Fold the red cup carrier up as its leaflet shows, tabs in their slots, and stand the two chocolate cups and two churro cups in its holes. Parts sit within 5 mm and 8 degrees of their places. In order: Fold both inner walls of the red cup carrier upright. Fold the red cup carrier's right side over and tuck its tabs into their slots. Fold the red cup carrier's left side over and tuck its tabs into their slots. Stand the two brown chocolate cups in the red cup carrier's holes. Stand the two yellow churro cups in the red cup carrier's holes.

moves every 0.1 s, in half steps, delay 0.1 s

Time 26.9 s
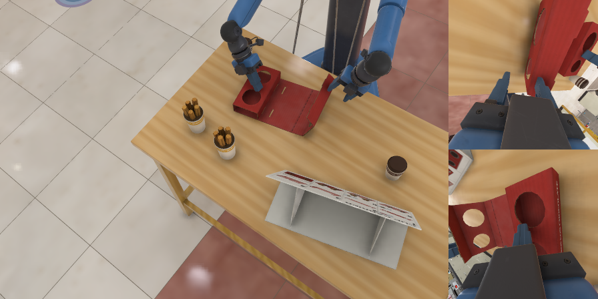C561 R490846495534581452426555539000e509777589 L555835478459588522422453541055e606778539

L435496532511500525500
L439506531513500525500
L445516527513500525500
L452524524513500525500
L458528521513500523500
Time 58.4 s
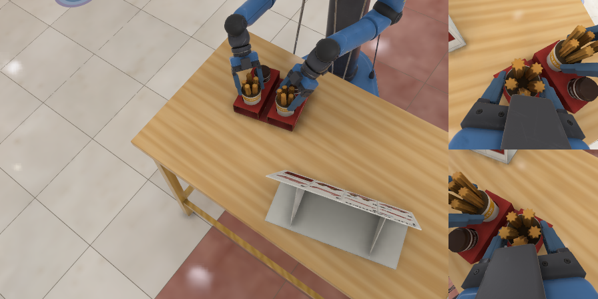C561 R483837487515575436403500476072e511810593 L511837473440575473460500591076e604811541

hold
L500498500
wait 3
R500488504 L504488502
R497474510 L509474505
R496456519 L517456508
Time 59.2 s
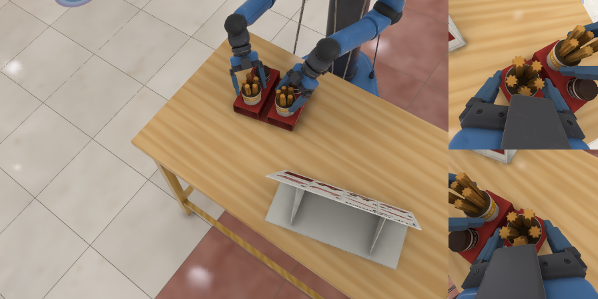C561 R483836487515575436403500476086e511810593 L511836474440575474460500592086e604811541

R495440525 L524440511
R492428531 L528428513
R490422533 L532422512
R478426537 L543426505
R468436538 L550436498
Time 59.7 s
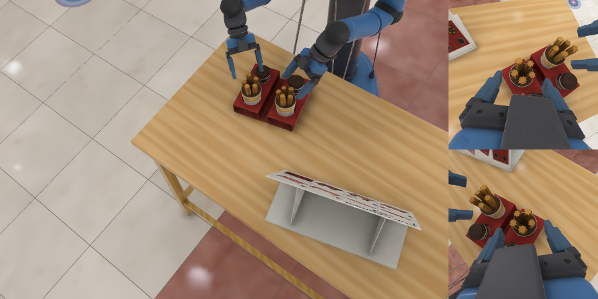C561 R481819494515575436403500477086e511810592 L518819477440575473460500592086e605811541

R469456530 L542456495
R478476519 L528476495
R489490507 L514490496
hold
hold
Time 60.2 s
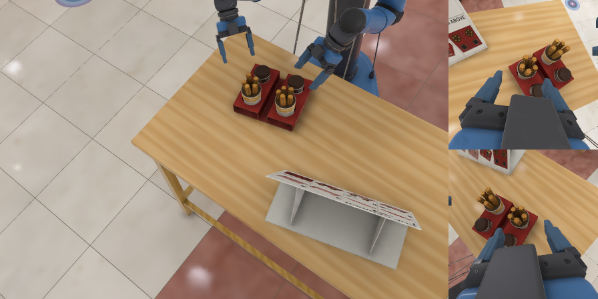C561 R475809501515575436403500476086e507810590 L527808476440575474460500592086e605811541

hold
hold
hold
hold
hold
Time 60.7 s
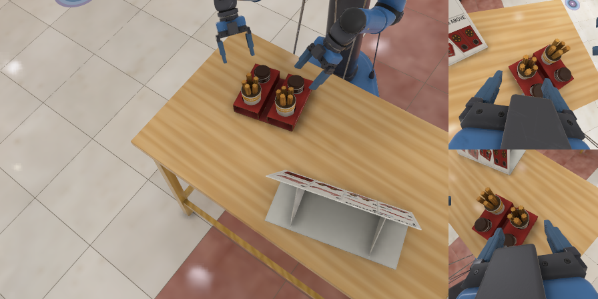C561 R475809501515576436403500476086e507810590 L527808476440576474460500592086e604811541

hold
hold
